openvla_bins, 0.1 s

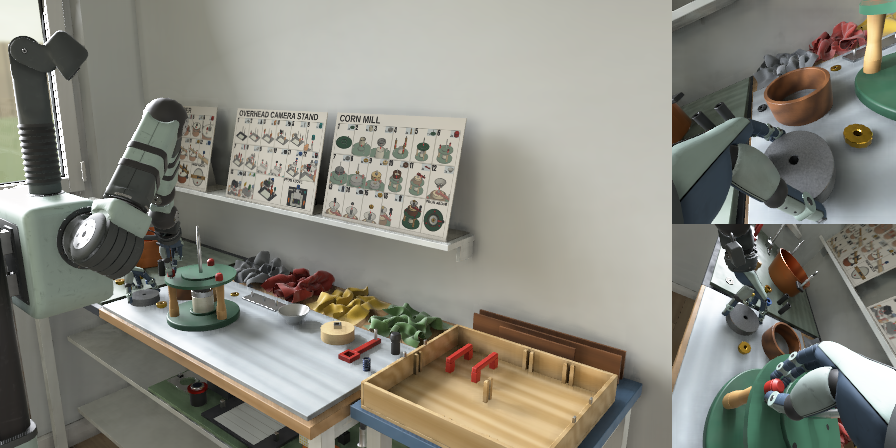R -444 126 1533, 1 97 25, -13 -24 96, 11, tips 12 27 104, 20 50 105, 5 51 105, -8 37 47. L -575 212 1710, 40 92 0, -51 22 -83, 81, tips 13 11 103, 20 -88 105, 6 -89 105, -8 -34 55. Base. Camera 657, -1 -97 -25

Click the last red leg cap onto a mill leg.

127 128 128 128 128 128 0 128 128 128 128 128 128 128 128 128 128 128 128 128 128 128 128 128 128 255 128 128 128 128 127 128 128 128 128 128 128 128 128 128 128
